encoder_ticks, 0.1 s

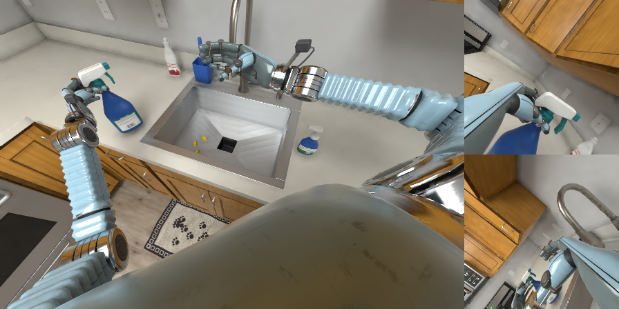R joints 9 78 -20 121 28 7 135, 486 -159 1251, 0 100 0, 100 0 0, 108, tips 16 22 126, 25 155 128, 7 155 128, -11 156 123, -28 154 104. L joints 27 9 6 85 14 -27 72, 716 178 1133, 59 -78 -21, -80 -60 -5, 26, tips 15 -68 127, 25 -111 128, 7 -109 128, -11 -108 123, -28 -106 106. Torso joints 538. Camera 83 -28 1482, 48 -22 -85, -42 -91 0
2146,2935,1816,3425,2369,2124,3581,108,16,22,126,25,155,128,7,155,128,-11,156,123,-28,154,104,2355,2147,2118,3015,2211,1744,2873,26,15,-68,127,25,-111,128,7,-109,128,-11,-108,123,-28,-106,106,538

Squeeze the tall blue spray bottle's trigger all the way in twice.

2142,2935,1819,3427,2369,2124,3579,108,16,22,126,25,156,127,7,155,127,-11,156,123,-28,156,103,2343,2166,2080,3092,2178,1691,2944,11,17,-88,122,23,-94,124,6,-98,125,-11,-105,121,-28,-106,106,538
